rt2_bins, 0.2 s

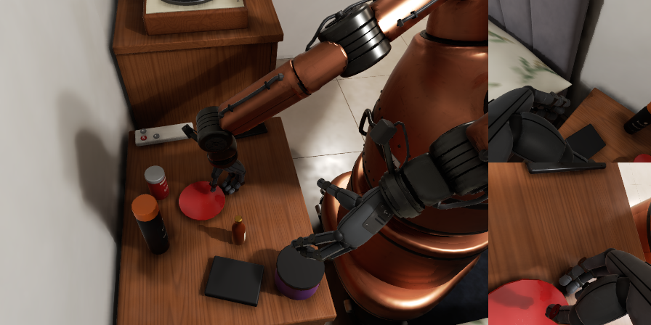R 552 -24 24, 40 21 -89, -79 -41 -45, 25, tips 12 20 105, 18 58 105, 3 58 105, -10 58 102. L 432 238 302, 53 -60 -60, -51 -79 34, 81, tips 13 10 103, 18 -89 104, 3 -89 105, -11 -90 102. Camera 572 507 785, -9 -61 -78, -99 14 0

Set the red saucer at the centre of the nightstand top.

0 128 128 124 128 128 128 175 128 128 128 128 128 128 128 128 128 128 128 128 128 128 128 128 128 128 0 128 128 128 128 128 128 128 128 128 128 128 128
